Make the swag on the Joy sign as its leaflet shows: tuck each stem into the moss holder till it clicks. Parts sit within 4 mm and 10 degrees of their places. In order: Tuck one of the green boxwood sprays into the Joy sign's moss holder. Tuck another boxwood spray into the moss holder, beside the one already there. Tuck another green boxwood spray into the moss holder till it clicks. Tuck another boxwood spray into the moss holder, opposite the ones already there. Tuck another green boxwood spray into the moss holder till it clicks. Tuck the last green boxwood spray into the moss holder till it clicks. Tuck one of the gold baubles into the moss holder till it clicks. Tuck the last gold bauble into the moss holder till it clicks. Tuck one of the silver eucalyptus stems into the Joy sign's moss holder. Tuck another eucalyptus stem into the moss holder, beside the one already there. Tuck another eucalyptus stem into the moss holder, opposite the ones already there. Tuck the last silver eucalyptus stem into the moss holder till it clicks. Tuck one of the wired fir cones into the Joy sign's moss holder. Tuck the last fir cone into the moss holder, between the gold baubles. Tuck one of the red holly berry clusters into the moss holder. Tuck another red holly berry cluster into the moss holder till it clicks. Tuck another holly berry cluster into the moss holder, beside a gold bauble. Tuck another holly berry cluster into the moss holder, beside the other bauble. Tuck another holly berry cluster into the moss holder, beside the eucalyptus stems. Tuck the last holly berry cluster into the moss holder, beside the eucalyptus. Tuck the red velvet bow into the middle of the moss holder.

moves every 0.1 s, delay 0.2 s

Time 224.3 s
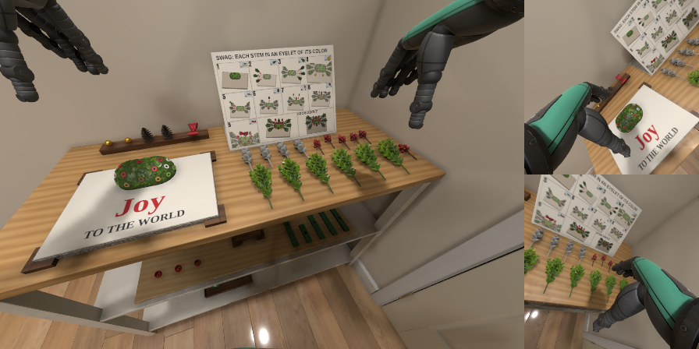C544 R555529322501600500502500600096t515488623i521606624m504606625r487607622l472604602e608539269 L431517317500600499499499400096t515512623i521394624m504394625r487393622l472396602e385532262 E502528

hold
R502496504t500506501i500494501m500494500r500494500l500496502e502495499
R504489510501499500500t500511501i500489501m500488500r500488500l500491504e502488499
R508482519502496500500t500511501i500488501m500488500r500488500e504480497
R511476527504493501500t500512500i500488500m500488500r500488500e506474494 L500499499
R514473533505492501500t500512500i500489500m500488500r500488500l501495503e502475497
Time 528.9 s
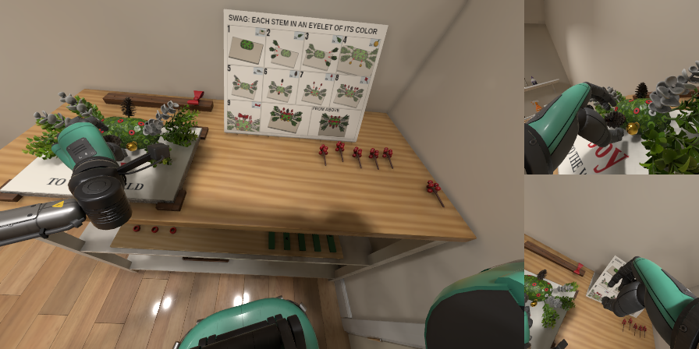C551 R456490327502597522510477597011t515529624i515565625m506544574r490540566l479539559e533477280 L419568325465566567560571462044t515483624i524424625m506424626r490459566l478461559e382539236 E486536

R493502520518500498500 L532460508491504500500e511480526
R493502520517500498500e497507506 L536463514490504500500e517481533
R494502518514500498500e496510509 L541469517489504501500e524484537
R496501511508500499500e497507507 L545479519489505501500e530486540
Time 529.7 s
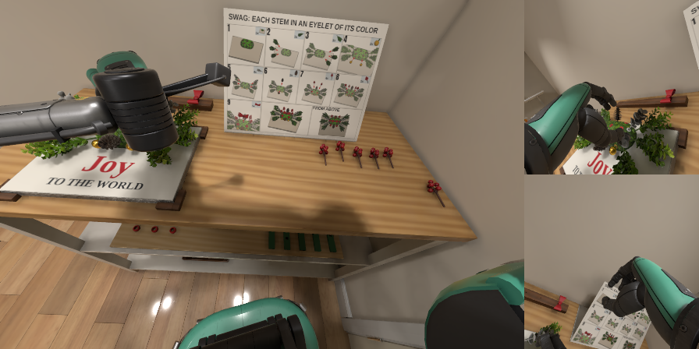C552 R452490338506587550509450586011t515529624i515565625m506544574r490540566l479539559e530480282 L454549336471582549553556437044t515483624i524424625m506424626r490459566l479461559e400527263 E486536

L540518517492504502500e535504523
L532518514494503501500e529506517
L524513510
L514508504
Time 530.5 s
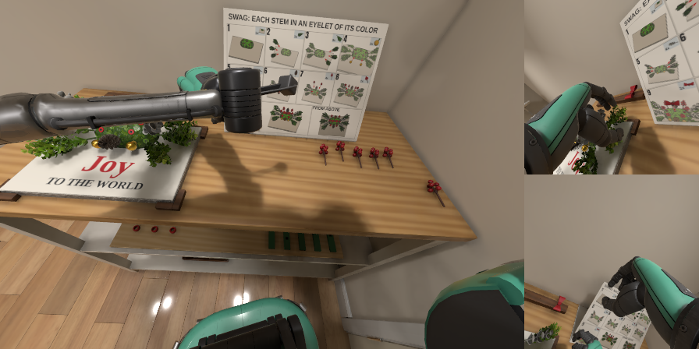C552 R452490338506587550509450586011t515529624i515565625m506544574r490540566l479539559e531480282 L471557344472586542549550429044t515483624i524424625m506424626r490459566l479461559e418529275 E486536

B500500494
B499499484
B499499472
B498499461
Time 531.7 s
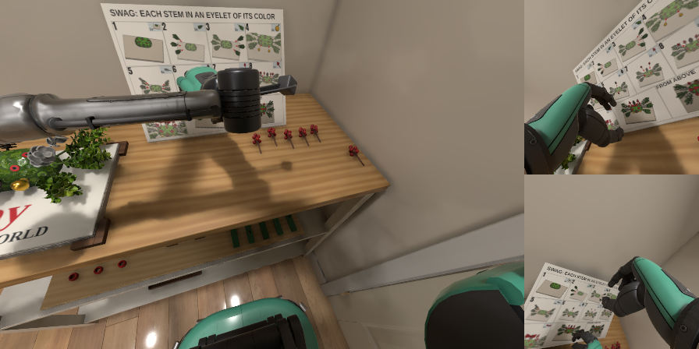C552 R452490338506587549509450586011t515529624i515565625m506544574r490540566l479539559e528480283 L471558344472586542549550428044t515483624i524424625m506424626r490459566l479461559e416529272 E486536

B497499422
B497499426
B497498432
B497498439
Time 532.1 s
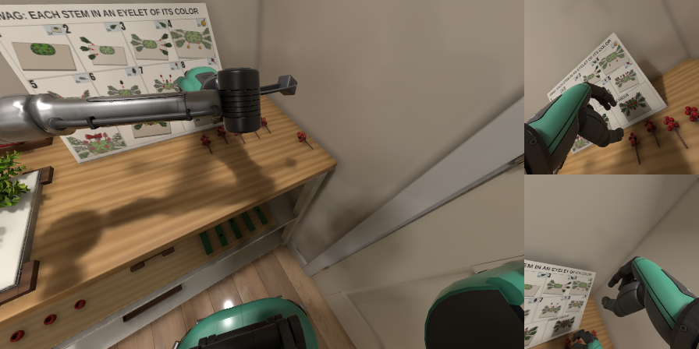C552 R452490338505587550509450586011t515529624i515565625m506544574r490540566l479539559e531480282 L471558344472586542549550429044t515483624i524424625m506424626r490459566l479461559e418529274 E486536

B498499448
B498499458
B498499469
B499500481
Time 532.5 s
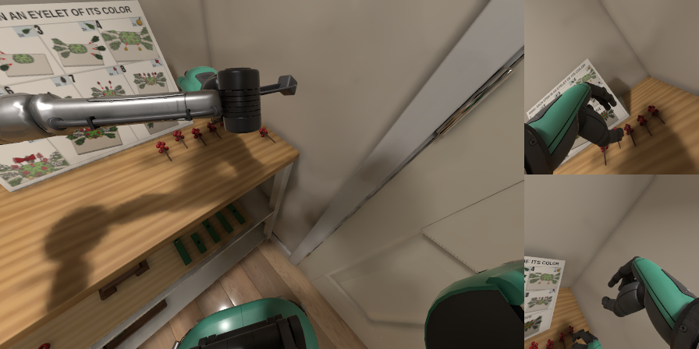C552 R452490338505587550509450586011t515529624i515565625m506544574r490540566l479539559e530480282 L471557344472586542549550429044t515483624i524424625m506424626r490459566l479461559e418529274 E486536

hold
hold
hold
hold
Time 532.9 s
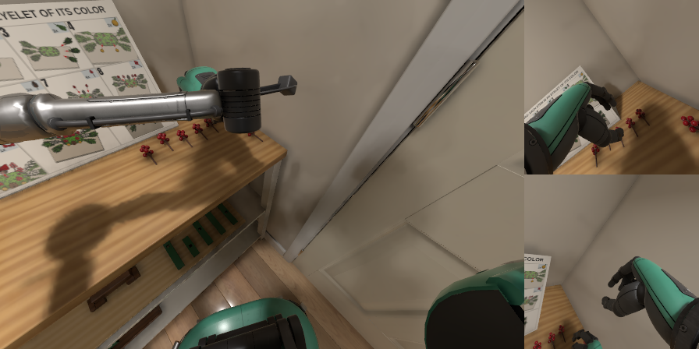C552 R452490338505587550509450586011t515529624i515565625m506544574r490540566l479539559e531480282 L471558344472586542549550429044t515483624i524424625m506424626r490459566l479461559e418529274 E486536

hold
E503499
E520496
E550491
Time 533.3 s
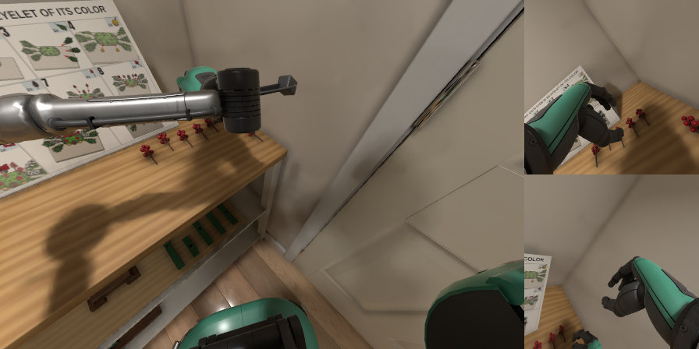C552 R453490338506587550509450586011t515529624i515565625m506544574r490540566l479539559e531480282 L472558344472586542548550428044t515483624i524424625m506424626r490459566l479461559e418529275 E486536

E585486
E614481
E629479
E628479
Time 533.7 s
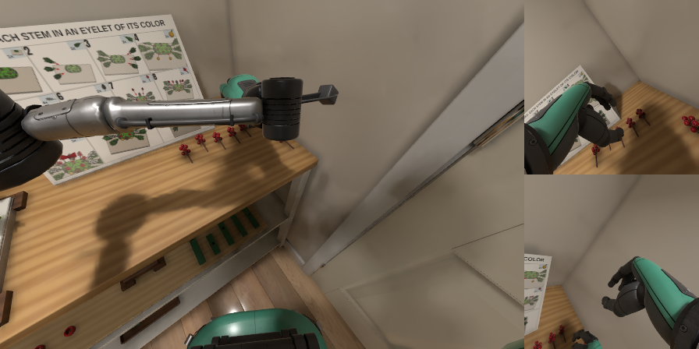C549 R492491347522587545537450578011t515529624i515565625m506544574r490540566l479539559e547481268 L512559346488586549522550416044t515483624i524424625m506424626r490459566l479461559e438531299 E506533

E610482
E578487
hold
hold
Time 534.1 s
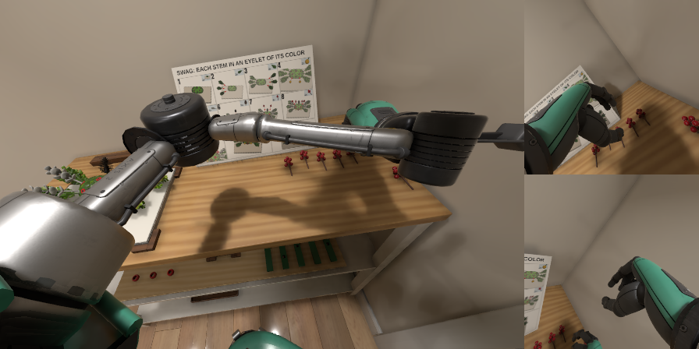C542 R543493339539587532567450555011t515529624i515565625m506544574r490540566l479539559e560484244 L561561330509586549485550415044t515483624i524424625m506424626r490459566l479461559e474533317 E532528

hold
hold
hold
hold
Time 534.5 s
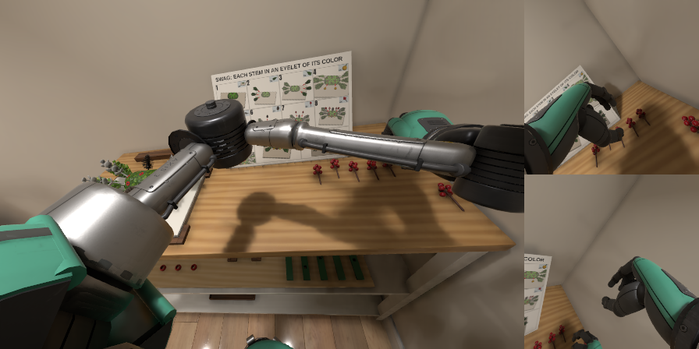C541 R547494337540587530569450553011t515529624i515565625m506544574r490540566l479539559e561484242 L564561327511586549482550416044t515483624i524424625m506424626r490459566l479461559e477533318 E534528

hold
Li500498500m500501499
Lt500507501i498491501m499510495
Lt500517501i495480501m499523480
Lt500525499i494476499m499529462
Lt500522498i494480497m500521459
Lm500509472
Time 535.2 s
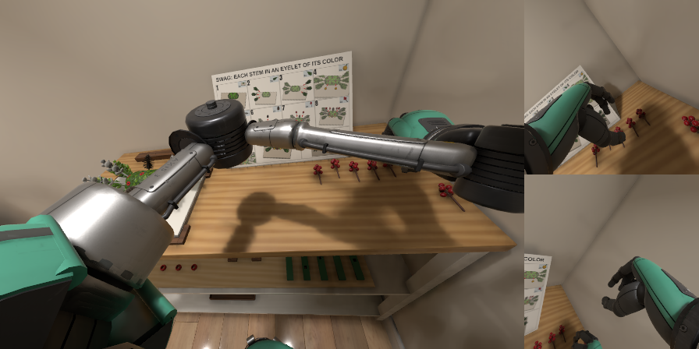C541 R547494337540587530569450553011t515529624i515565625m506544574r490540566l479539559e561484242 L564561327511586549482550416057t515499625i519405627m505448604r490459566l479461559e477533318 E534528

Lm501503490
Lm501500495
Li499500500
L501501502499502500500t500495501i499505501
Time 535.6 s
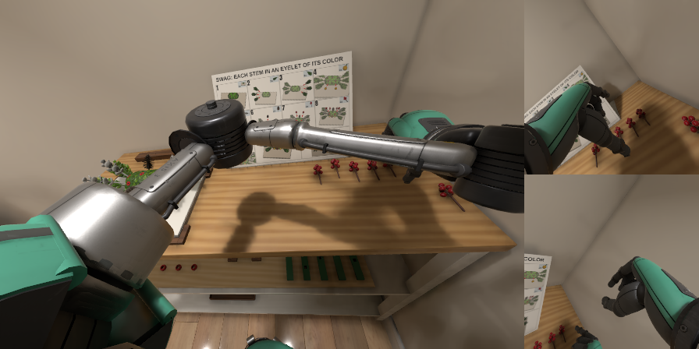C541 R547494337540587530569450553011t515529624i515565625m506544574r490540566l479539559e561484242 L564561327511586549482550416071t515512623i516394624m506457575r490459566l479461559e477533318 E534528

L503503507497507501500t500490502i499511502
L505505511496512501500t500488501i500511501
L504505512494516501500t500488500i500513500
L504505511493518502500t500490500i500511500
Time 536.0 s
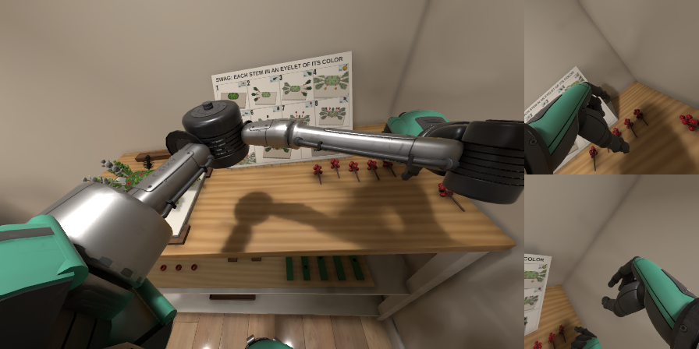C541 R547494337540587530569450553011t515529624i515565625m506544574r490540566l479539559e561484242 L566563330516589544471546416054t515501625i515406625m506456574r490459566l479461559e473534320 E534528

L504505510493518503500t500490500i500512500
L504505510494518503500t500488500i500512500e476500505
L504506511494519503500t500490500i500512500e478499504
L504505511494519504500t500491500i500512500
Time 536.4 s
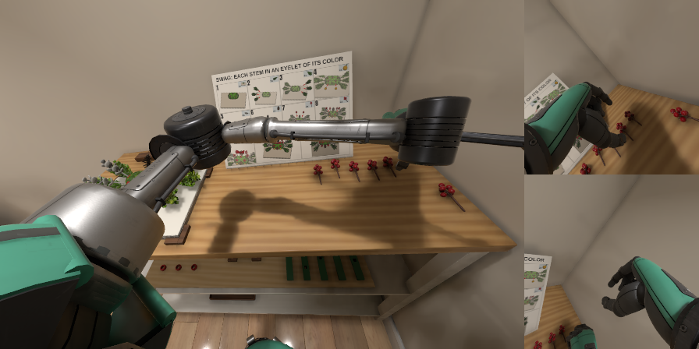C541 R547494337540587530569450553011t515529624i515565625m506544574r490540566l479539559e561484242 L568565333521593531451538421036t515489625i515420625m506456574r490459566l479461559e463535322 E534528

L504505511494519504500t500491500i500511500
L505505510494519504500t500491500i500505500
L505507510494519505500t500497500
L505506510495518506500t501496499i501507499m500500499r500500499
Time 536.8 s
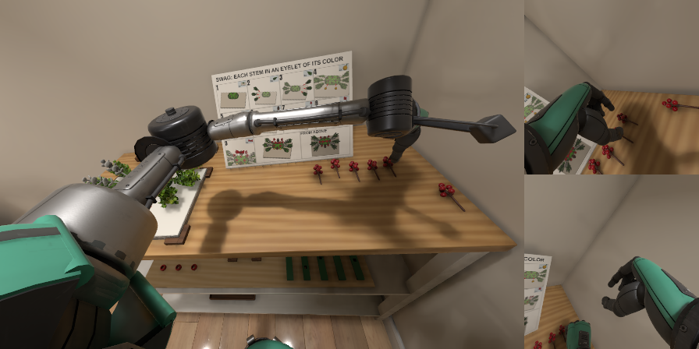C541 R547494337540587530569450553011t515529624i515565625m506544574r490540566l479539559e561484242 L570568338522596515427526437017t515477625i515433626m506457574r490459566l479461559e457535323 E534528

L505505511496518506500t500498500i500502500m500500501r500501500
L505505510496519505500t500496499i500503499m500500501
L505507509496519506500t501490498i501507498m500500498r500500498l500500499
L505507509497518506500t499500500i500499500m499500500r500499500l501500500
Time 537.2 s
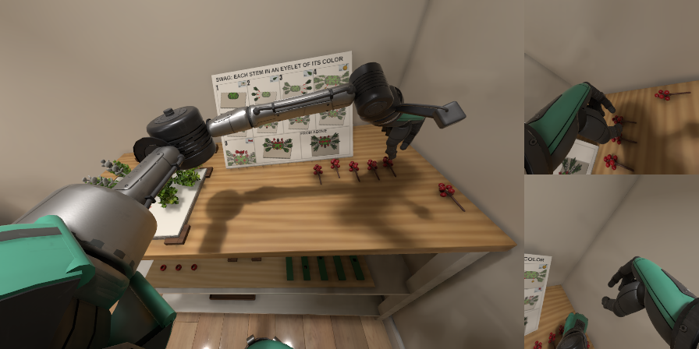C541 R547494337540587530569450553011t515529624i515565625m506544574r490540566l479539559e561484242 L572571341517598505412517455013t515474624i515436625m506457574r490460566l479461559e458535323 E534528

L506507509497518507500t500496499i500504499m500500499r500500499
L506509510498518507500t499503501i499495501m500500501r500500501l500500501
L506513510499517507500t500501501
L505515508499512504500m500500501
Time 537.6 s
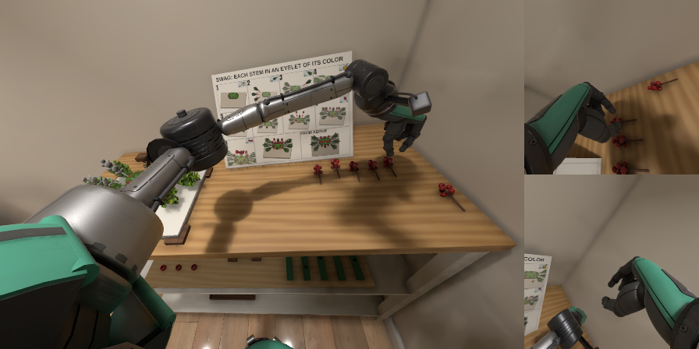C541 R547494337540587530569450553011t515529624i515565625m506544574r490540566l479539559e561484242 L574574345507600497402506479007t515470623i516439624m506457573r490460565l479461559e466537322 E534528

L504517504500506502500
L501513502
L500506500
hold
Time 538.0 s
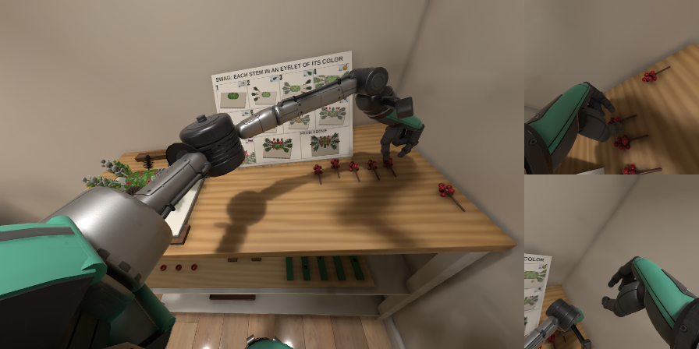C541 R547494337540587530569450553011t515529624i515565625m506544574r490540566l479539559e561484242 L575581347503600496400502490011t515472625i515435625m506457574r490460566l478461560e472540320 E534528

L500500500
hold
hold
hold
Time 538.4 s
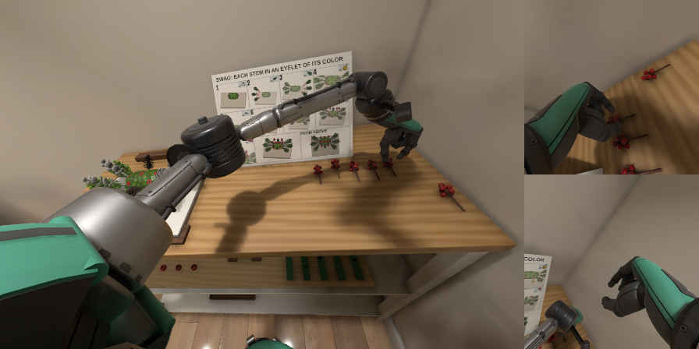C541 R547494337540587530569450553011t515529624i515565625m506544574r490540566l479539559e561484242 L575581347503600496401502490011t515472625i515435625m506457574r490460566l478461560e472540320 E534528

hold
L501507499
L502514500499500499500e501503499
L502517500e501505499
L501514500
L500511499
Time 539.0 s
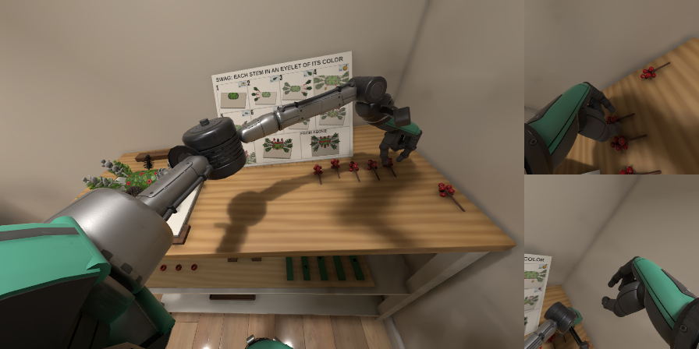C541 R547494337540587530569450553011t515529624i515565625m506544574r490540566l479539559e561484242 L576585347503600495401503490011t515472625i515435625m506457574r490460566l478461560e472541320 E534528

L500506500
L500503500
hold
hold
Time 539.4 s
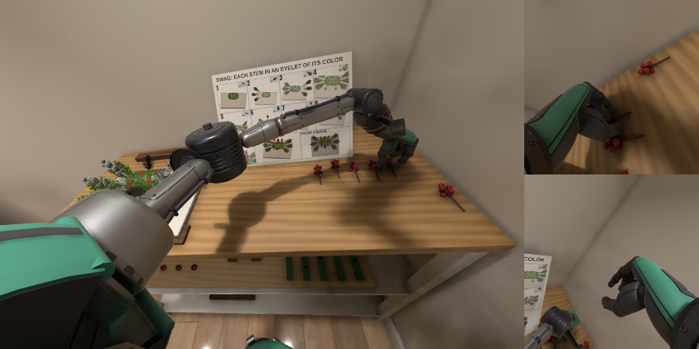C541 R547494337540587530569450553011t515529624i515565625m506544574r490540566l479539559e561484242 L576589347504600495401503490011t515472625i515435625m506457574r490460566l478461560e472543320 E534528

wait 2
L500501499
L500499499t500496500i500501501
Lt500494500i500503501
Lt500494500i500505500
Lt500494500i501507500
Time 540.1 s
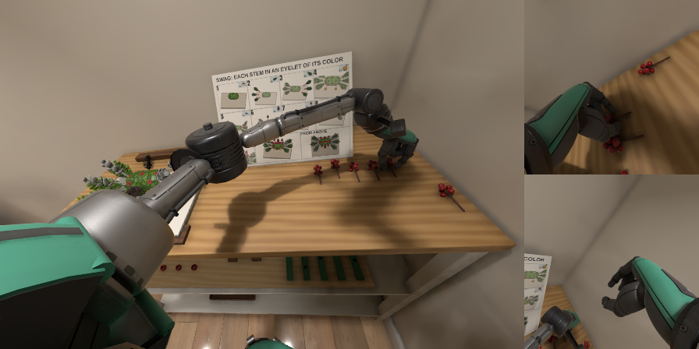C541 R547494337540587530569450553011t515529624i515565625m506544574r490540566l479539559e561484242 L576589347503600495401503490009t515470625i515435626m506457574r490460566l478461560e472543319 E534528

Lt500495500i501507500
Lt500495500i501506500
Lt500495500i501507500
Lt500495499i501506499
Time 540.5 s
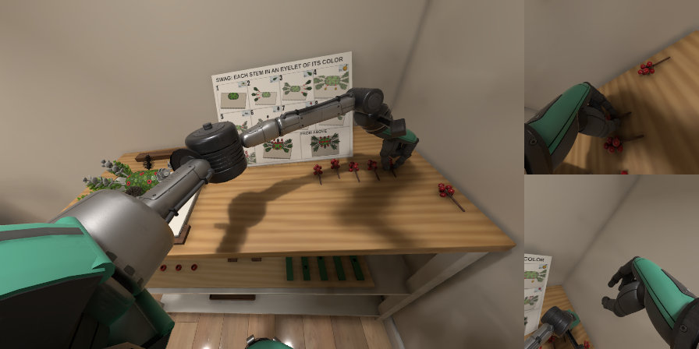C541 R547494337540587530569450553011t515529624i515565625m506544574r490540566l479539559e561484242 L576589347504600495401503490000t515462625i516444626m506457574r490460566l478461560e472543320 E534528

Lt500498499i500503499m500500499r500500499l500500499
Lm500500498
Lr500500498l501500498
Lm500500498
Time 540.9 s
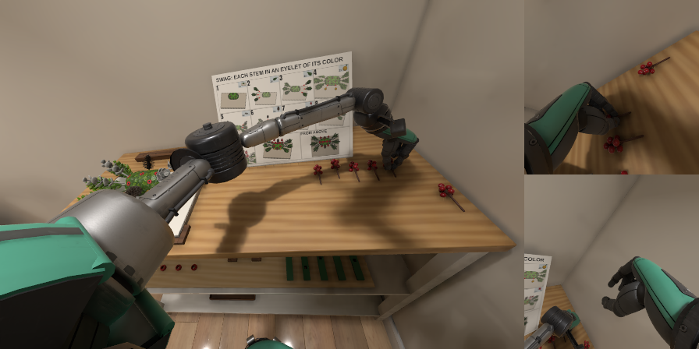C541 R547494337540587530569450553011t515529624i515565625m506544574r490540566l479539559e561484242 L576589347504600495401503490000t515462625i516446626m506457573r490460565l478461559e472543320 E534528

hold
hold
Lt501495498i501504498m500500499r500499499l500500499
L500498500t501494498i501505498m500500498r500499498l500499498
L500495500m500500497r500500497
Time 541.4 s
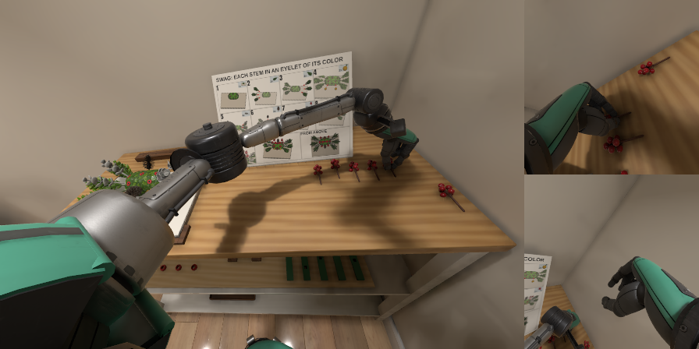C541 R547494337540587530569450553011t515529624i515565625m506544574r490540566l479539559e561484242 L576589347503600495401503490000t515461624i516446625m506456571r490459563l479461557e472543320 E534528

L500492500i501506499r499500497l500499498
L500486500m500500498
L499480500l500500499
L499479500
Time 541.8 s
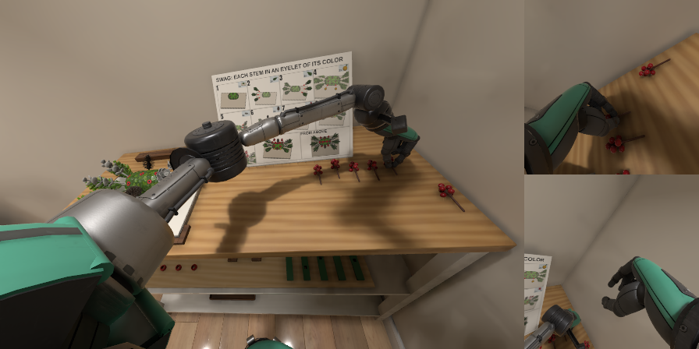C541 R547494337540587530569450553011t515529624i515565625m506544574r490540566l479539559e561484242 L576586347504600495401503490000t515461624i517446626m506456568r490459560l479459555e472542320 E534528

L500484499
L501490499
L500496500
hold
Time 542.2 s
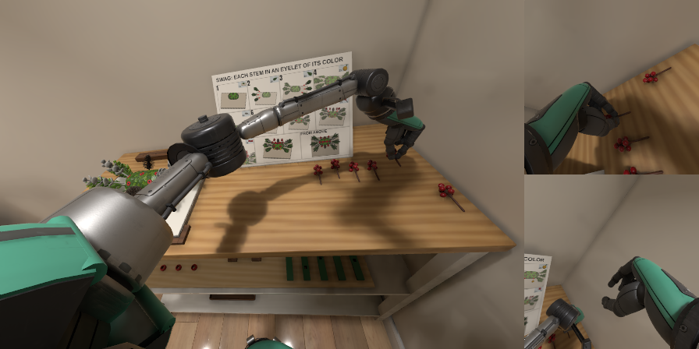C541 R547494337540587530569450553011t515529624i515565625m506544574r490540566l479539559e561484242 L576579347504600495401503490000t515461624i517446626m506456568r490459560l478460555e472539320 E534528

hold
hold
R496498493498500503500 L496491496
R493498486495500507500 L491481491
R491497480492500511500 L484471485501499500500e480485507
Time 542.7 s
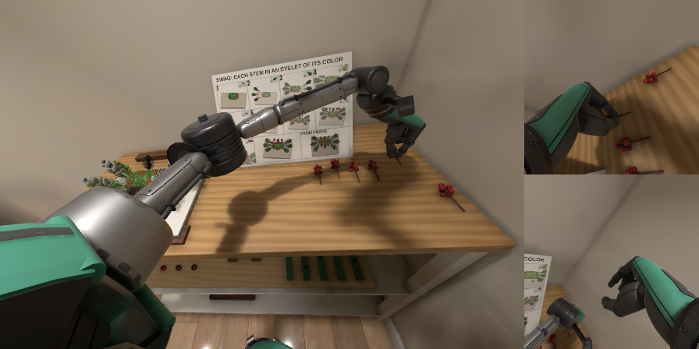C541 R546494335537588528570453554011t515529624i515565625m506544574r490540566l479539559e561484242 L575576346504600495401503490000t515461624i517446626m506456568r490459560l478460555e472538320 E534528

R491499479490500513500 L479466481502499500500e474482507
R491500479489500514500e500495495 L473462479502499500500e469482506
R491500480489500515500e499493493 L468461479503499500500
R492500480490500514500e501495494 L460465483503499500500
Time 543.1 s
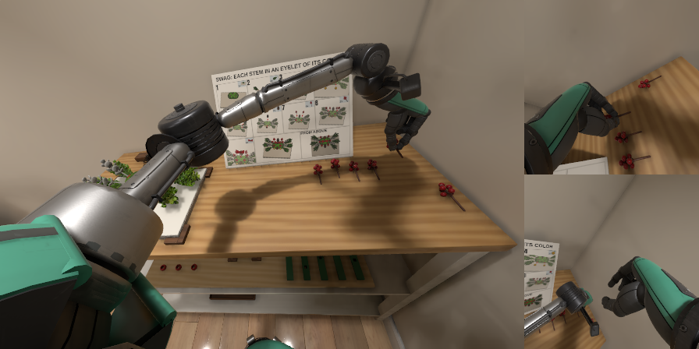C541 R543494328523596517576472559011t515529624i515565625m506544574r490540566l479539559e562483240 L567564340504600498401504489000t515461624i517446626m506456568r490459560l478460555e461532323 E534528

R492501481492500511500 L453472488504499500500
R495500488495500506500 L447481494504498500500
L445487499504498500500
L444492503504498500500
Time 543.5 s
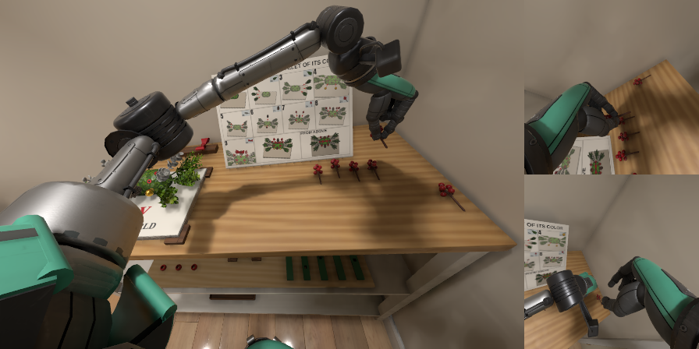C541 R539494320508600506579490561011t515529624i515565625m506544574r490540566l479539559e563481238 L549552334505600505401506487000t515461624i517446626m506456568r490459560l478460555e442528323 E534528

L443496504504499500500e447501485
R500500499 L443499506504499500500e446501480
L444500507503498500500
L444500507503498500500
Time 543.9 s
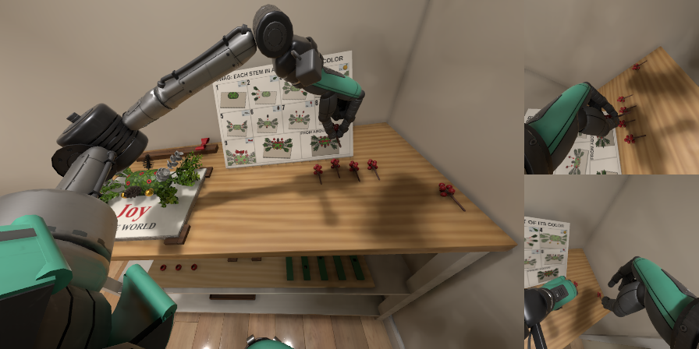C541 R539494320507600505579491561011t515529624i515565625m506544574r490540566l479539559e563481238 L522550336506599512402508484000t515461624i517446626m506456568r490459560l478460555e420529317 E534528

L443500507504498501500
L443500507504498501500
L444500507504498500500
L444500507504499500500
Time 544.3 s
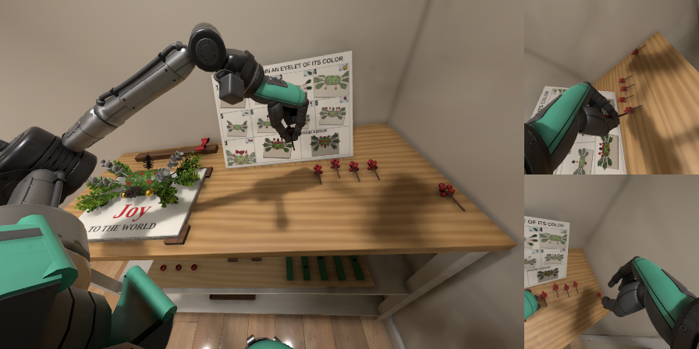C541 R539494320507600505579491561011t515529624i515565625m506544574r490540566l479539559e563481238 L502550339506598518402509482000t515461624i517446626m506456568r490459560l478460555e400531303 E534528

L443500508505499500500
L443500508504498501500
L444500507504498501500e477505457
L445500507504498500500
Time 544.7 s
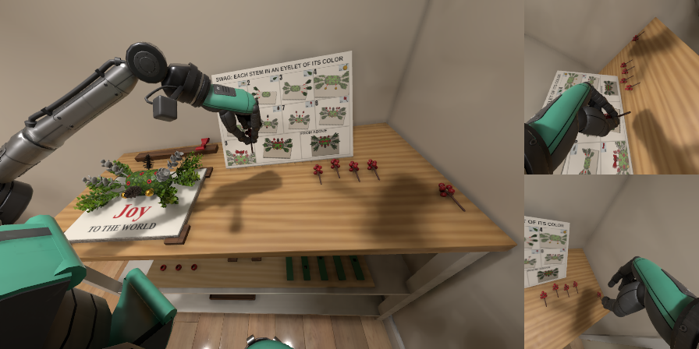C541 R539494320507600505579491561011t515529624i515565625m506544574r490540566l479539559e563481238 L478550342506597525403511480000t515461624i517446626m506456568r490459560l478460555e385531284 E534528

L445499507504498500500
R500500500 L444500507504498501500
L444500507505498500500
L444500508505498500500e495510470
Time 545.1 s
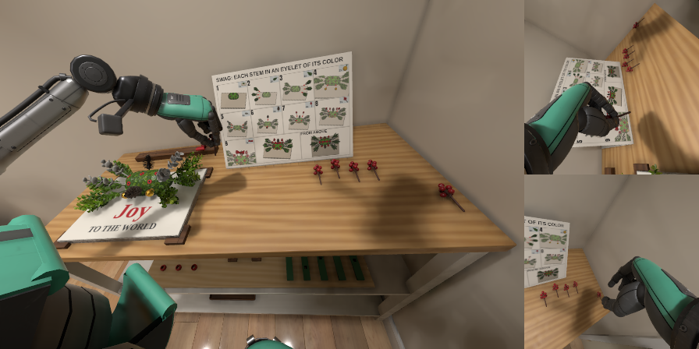C541 R539494320507600505579491561011t515529624i515565625m506544574r490540566l479539559e563481238 L455550345505595531403512478000t515461624i517446626m506456568r490459560l478460555e379534267 E534528

L444500507504498501500e497512476
L445500507504498501500
L445500508504498500500
L445501508504498500500
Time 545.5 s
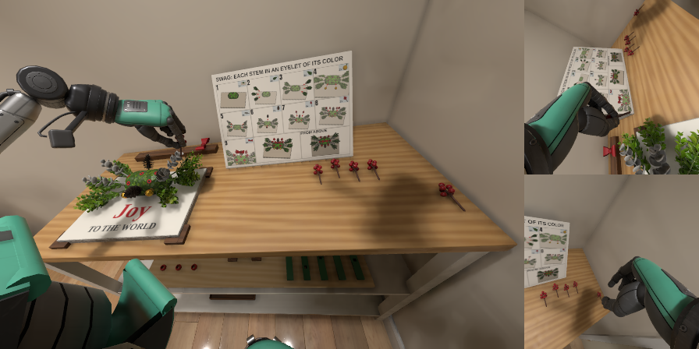C541 R539494320507600505579491561011t515529624i515565625m506544574r490540566l479539559e563481238 L431550347504592538404514477000t515461624i517446626m506456568r490459560l478460555e377538255 E534528

L445501509504498501500
L445503511505498501500
L446506514505498501500
L449510518504498501500e501506509
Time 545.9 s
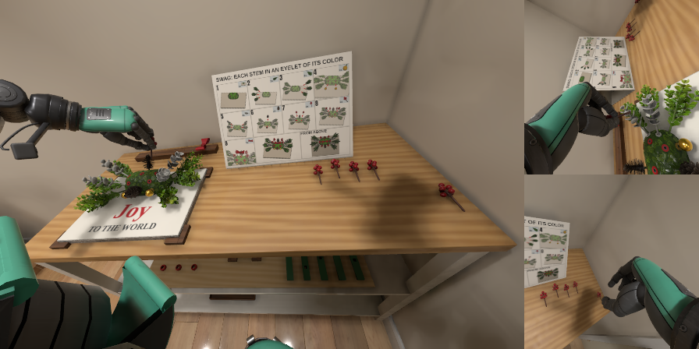C541 R539494320507600505579491561011t515529624i515565625m506544574r490540566l479539559e563481238 L408551351503590544404516475000t515461624i517446626m506456568r490459560l478460555e377540251 E534528

L453514523504498501500
L459520529503498501500
L465524532503498501500
L473527528
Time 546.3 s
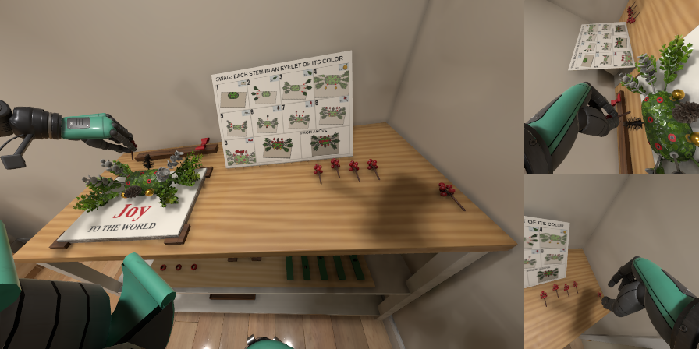C541 R539494320507600505579491561011t515529624i515565625m506544574r490540566l479539559e563481238 L388556360502587549405517474000t515461624i517446626m506456568r490459560l478460555e378542257 E534528

L481527521
L490523509
L498516498
L501508494
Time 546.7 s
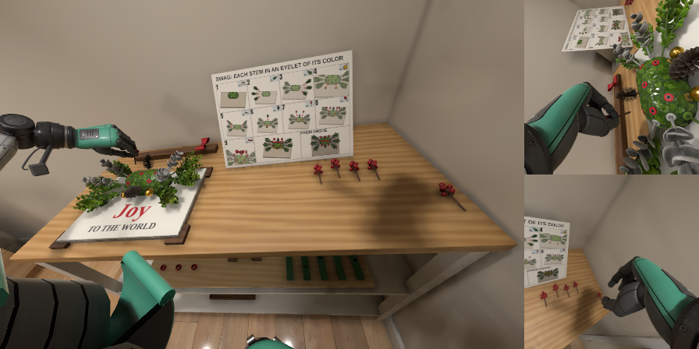C541 R539494320507600505579491561011t515529624i515565625m506544574r490540566l479539559e563481238 L379568368501586550405517473000t515461624i517447626m506456568r490459560l478460555e379542264 E534528

L501502497
hold
hold
hold
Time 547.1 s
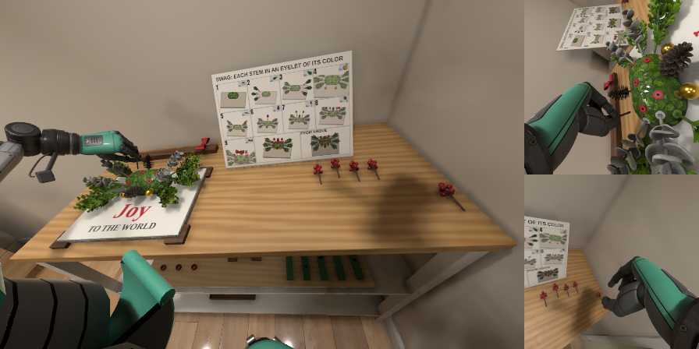C541 R539494320507600505579491561011t515529624i515565625m506544574r490540566l479539559e563481238 L379570368501586551405517473000t515461624i517447626m506456568r490459560l478460555e378543262 E534528

hold
hold
hold
L501500500
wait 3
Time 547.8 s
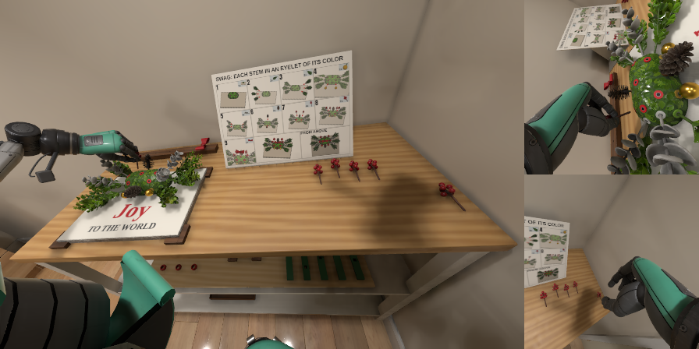C541 R539494320507600505579491561011t515529624i515565625m506544574r490540566l479539559e563481238 L379570368501586550405517473000t515461624i517447626m506456568r490459560l478460555e379543262 E534528

L501502496505499499500
L502504493508497499500
L501503492506497499500
L501502495503499500500
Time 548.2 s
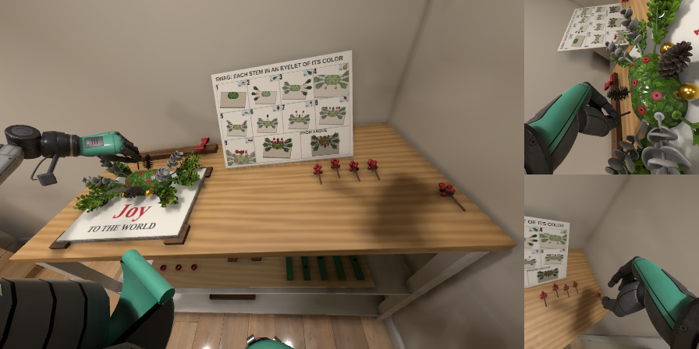C541 R539494320507600505579491561011t515529624i515565625m506544574r490540566l479539559e563481238 L380571366500583556406519472000t515461624i517447626m506456568r490459560l478460555e378545258 E534528

L501502498
hold
hold
hold
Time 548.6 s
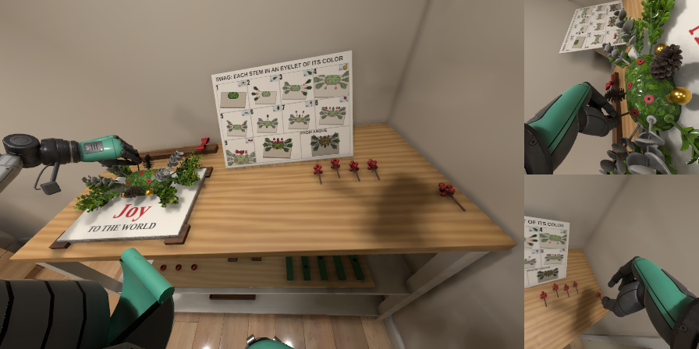C541 R539494320507600505579491561011t515529624i515565625m506544574r490540566l479539559e563481238 L380572365500582557406519472000t515461624i517447626m506456568r490459560l478460555e378546255 E534528

hold
L500500499
hold
L500500499
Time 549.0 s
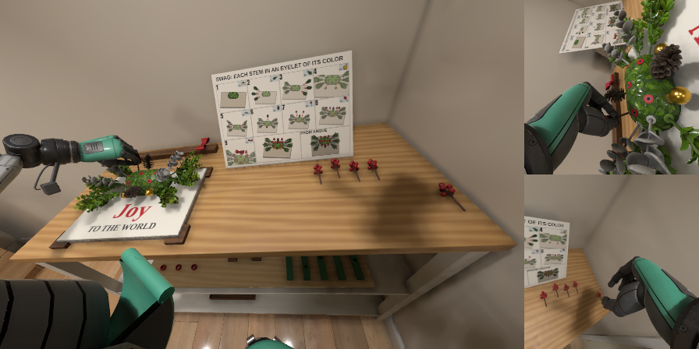C541 R539494320507600505579491561011t515529624i515565625m506544574r490540566l479539559e563481238 L380572365500582558406519472000t515461624i517447626m506456568r490459560l478460555e378546255 E534528

hold
hold
L500500498t502494498i501507497m500500499r500499499
L500501496t502493498i501508497m500499498l500500499
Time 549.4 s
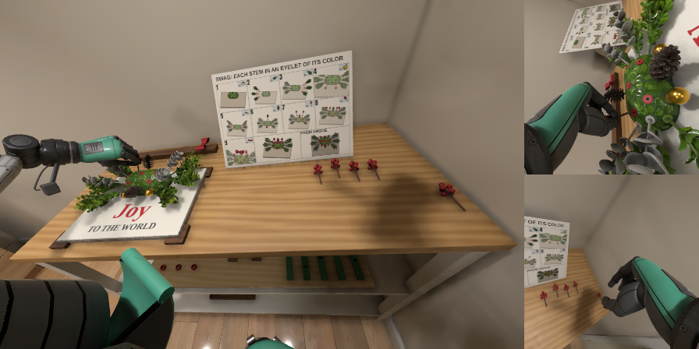C541 R539494320507600505579491561011t515529624i515565625m506544574r490540566l479539559e563481238 L380572365500582557406519472000t515461624i517447626m506456568r490459560l478460555e378546255 E534528

L501502495t502492498r500499498l500499498
L501502496m500499498r500499498
L501503496m500500498r500499498l501499498
L501503496
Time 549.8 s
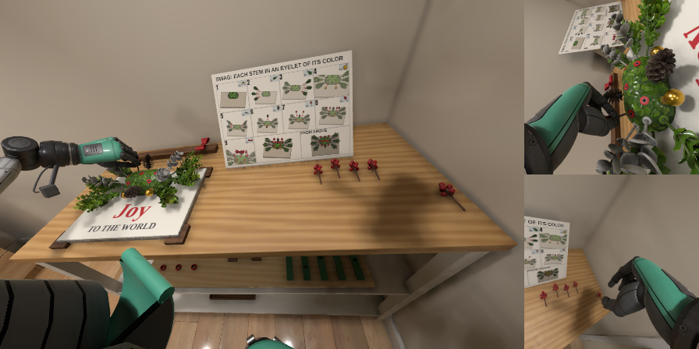C541 R539494320507600505579491561011t515529624i515565625m506544574r490540566l479539559e563481238 L380572363500582558406519472000t516461624i517447626m506455566r490458558l478459553e378547254 E534528

L501503497
L501502497
hold
Lt500495498
